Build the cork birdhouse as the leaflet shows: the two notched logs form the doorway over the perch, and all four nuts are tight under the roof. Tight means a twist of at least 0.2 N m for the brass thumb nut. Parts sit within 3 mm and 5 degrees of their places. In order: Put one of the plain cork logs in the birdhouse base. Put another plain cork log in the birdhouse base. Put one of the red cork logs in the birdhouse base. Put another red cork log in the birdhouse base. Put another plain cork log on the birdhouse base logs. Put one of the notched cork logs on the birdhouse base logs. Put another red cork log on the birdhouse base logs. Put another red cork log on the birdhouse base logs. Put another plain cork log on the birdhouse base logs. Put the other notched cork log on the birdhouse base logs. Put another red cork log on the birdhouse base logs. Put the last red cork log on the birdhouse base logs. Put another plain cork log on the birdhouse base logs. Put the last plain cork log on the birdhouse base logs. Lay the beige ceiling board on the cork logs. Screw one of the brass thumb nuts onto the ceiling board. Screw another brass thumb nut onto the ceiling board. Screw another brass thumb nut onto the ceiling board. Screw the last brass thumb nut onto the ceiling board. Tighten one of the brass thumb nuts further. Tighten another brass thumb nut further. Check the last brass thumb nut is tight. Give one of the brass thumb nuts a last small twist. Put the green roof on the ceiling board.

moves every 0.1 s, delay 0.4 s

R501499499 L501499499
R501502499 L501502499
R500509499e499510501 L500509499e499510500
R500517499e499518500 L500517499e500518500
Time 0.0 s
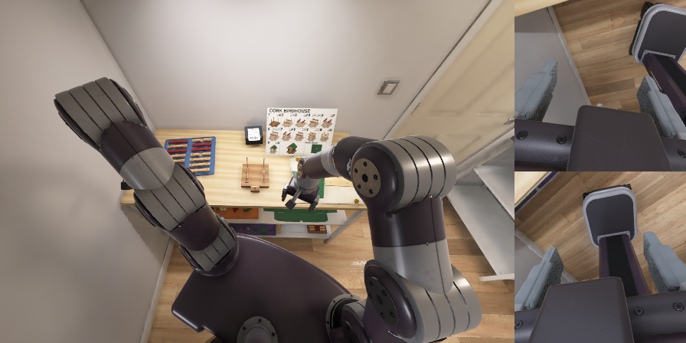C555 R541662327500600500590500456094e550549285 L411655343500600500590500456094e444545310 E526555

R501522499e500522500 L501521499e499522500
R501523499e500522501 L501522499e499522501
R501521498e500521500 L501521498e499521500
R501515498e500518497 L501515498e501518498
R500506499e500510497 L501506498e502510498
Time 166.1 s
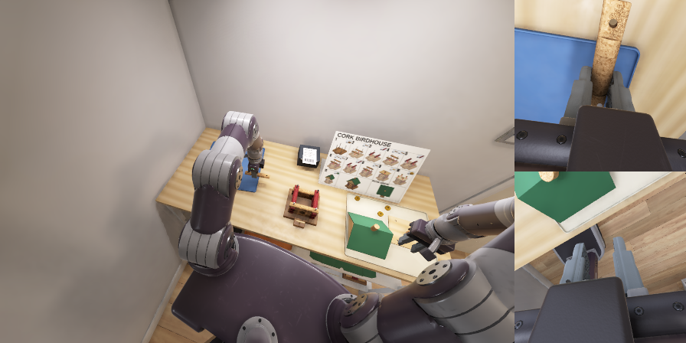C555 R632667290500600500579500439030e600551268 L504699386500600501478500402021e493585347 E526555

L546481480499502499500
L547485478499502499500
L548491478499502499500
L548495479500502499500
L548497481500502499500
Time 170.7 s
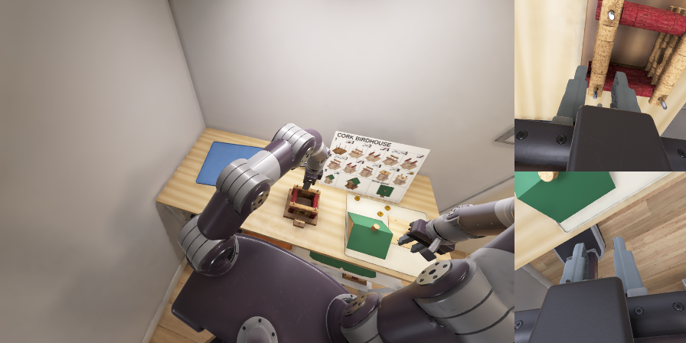C555 R632667290500600500579500439030e600551268 L560685364500600501471501404031e523580328 E526555

hold
hold
B500500501
B499497506
B497492517
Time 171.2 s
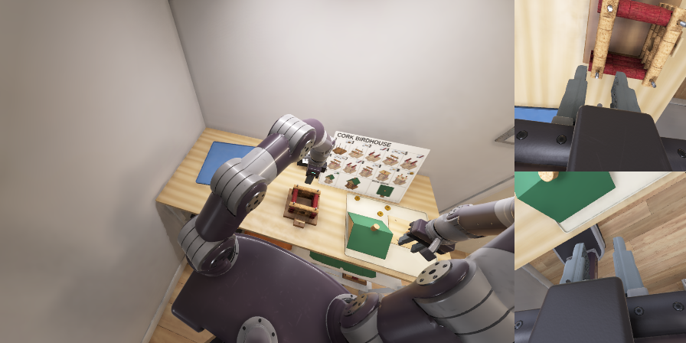C555 R632667290500600500579500439030e600551268 L561676365500600500471500404031e522575327 E526555

B494486529
B492481539
B490477550
B489473559
B488469565
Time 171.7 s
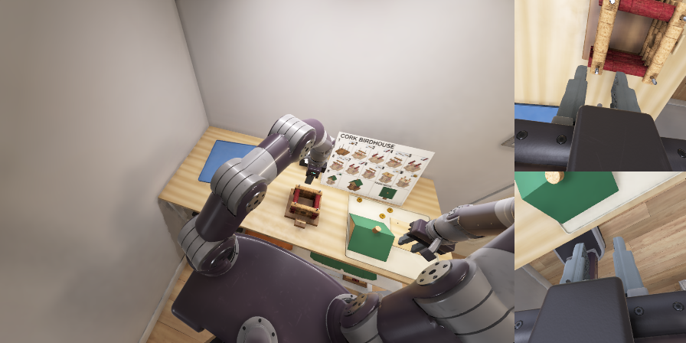C555 R632667290500600500579500439030e601551267 L561676364500600500471500404031e522575326 E526555

B487466570
B487465575
B487465574
B487464575
B487466571
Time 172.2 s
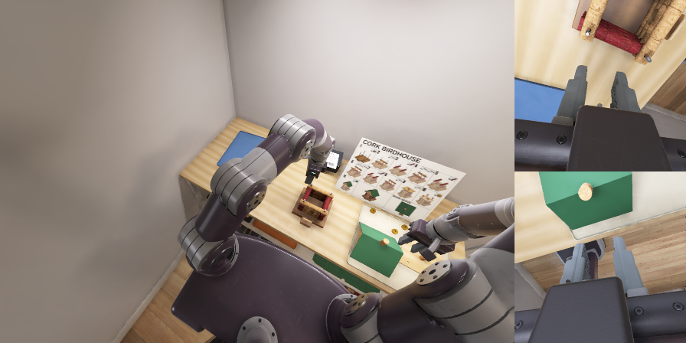C555 R632667290500600500579500439030e601551268 L561676364500600500471500404031e522575326 E526555

B488468568
B489472561
B490476551
B492480543
B494485532
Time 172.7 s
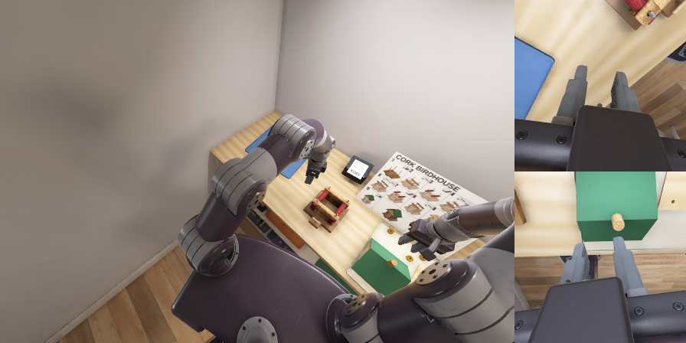C555 R632667291500600500579500439030e600551268 L561676365500600500471500404031e522575327 E526555

B496490521
hold
hold
hold
hold
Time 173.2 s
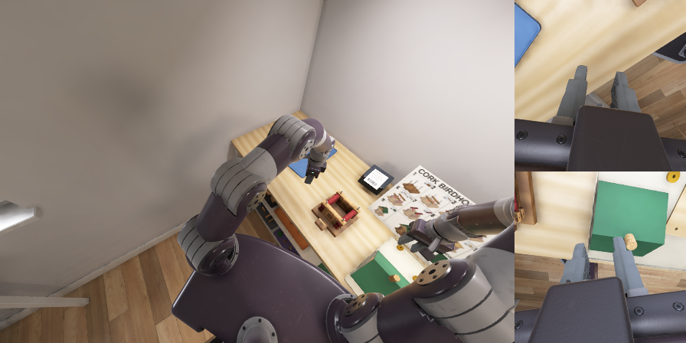C555 R631667291500600500579500439030e599551269 L560676365500600500471500404031e521575327 E526555

hold
hold
hold
hold
hold
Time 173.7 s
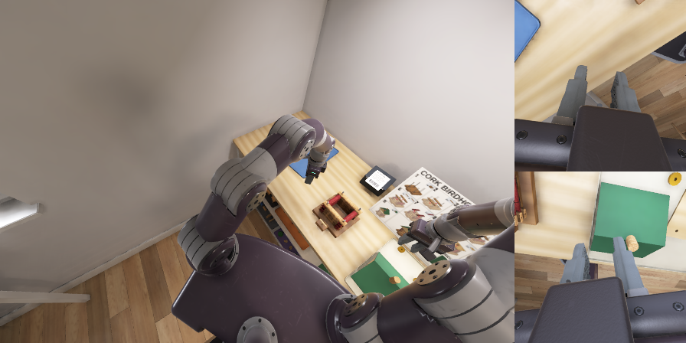C555 R632667290500600500579500439030e600551268 L561676364500600500471500404031e522575327 E526555

E495500
E477501
E449503
E417504
E388505
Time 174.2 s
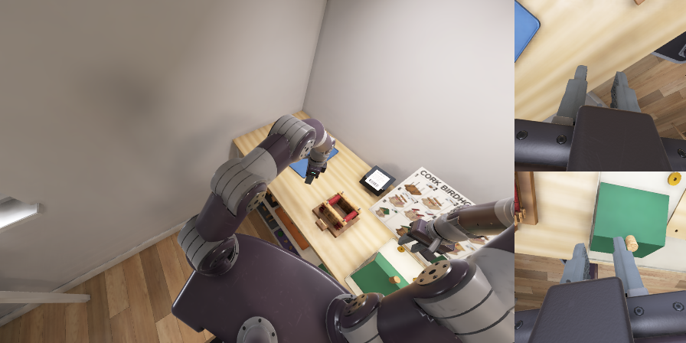C555 R631667291500600500579500439030e600551268 L560676365500600500471500404031e521575327 E526555

E366506
E352507
E348508
E355507
E371506
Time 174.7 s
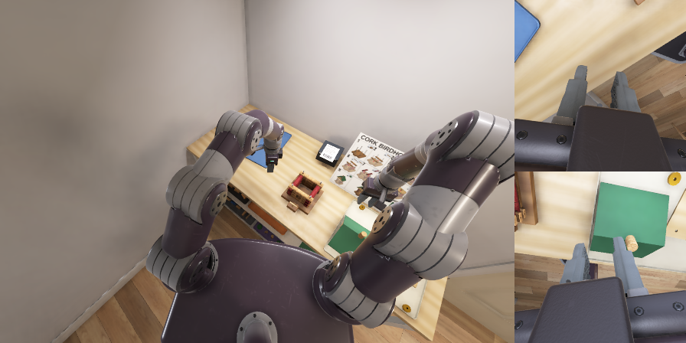C556 R592666342500600500598500481030e574551308 L495676377500600500517500401031e477575326 E500556

E395505
E425504
hold
hold
hold
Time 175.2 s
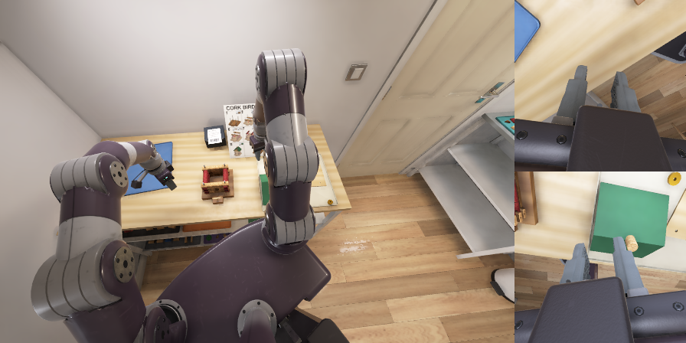C558 R492666374500600500584500554030e502550337 L398675332500600500580500440031e420574283 E456558

hold
hold
hold
hold
R520511506500500500512 L501499495505501497540
R540523514 L501498491509503493540
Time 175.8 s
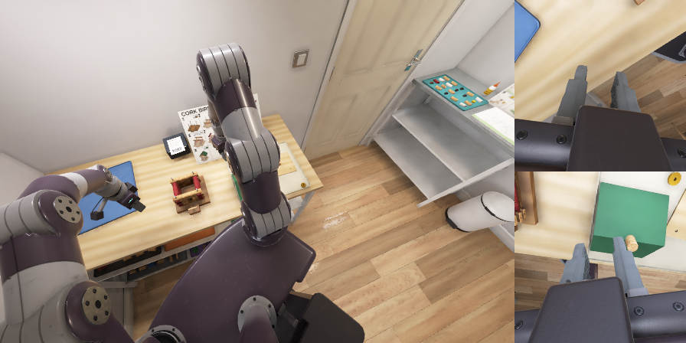C559 R471666371500600500575500566030e487550336 L385675316500600500588500453031e414574271 E448559

R546526515 L501496490511503493540
R546524514 L502496490511503493524
R547524515 L501496490511503493500
R548525516 L500496489511503493500
R547526516 L501497489511504493500
R546526517 L501497488511504493500
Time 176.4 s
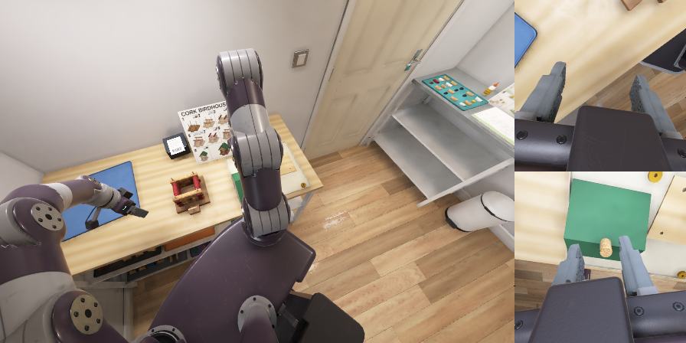C559 R490676378499600499575501566042e497558346 L385674313510598515586499449094e411570264 E448559

R547526518 L501496488511503493500
R548526517 L500495489511502493500
R547527515 L500496493507501496500
R544528514 L500499497502501499500
R539527513
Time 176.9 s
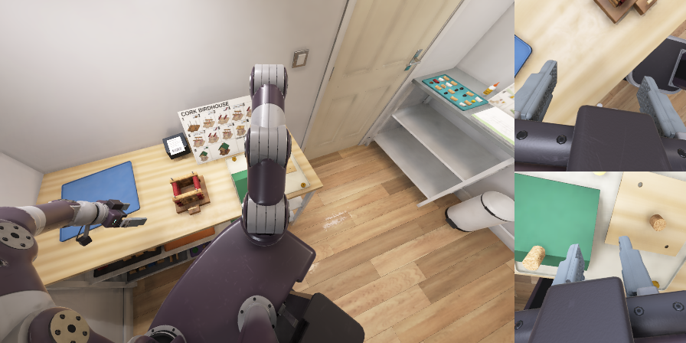C559 R515691388499600499575501566042e514572357 L386673307524591534582499443094e406569255 E448559

R532523511
R521518506
R510513502
R503507499
L500499498
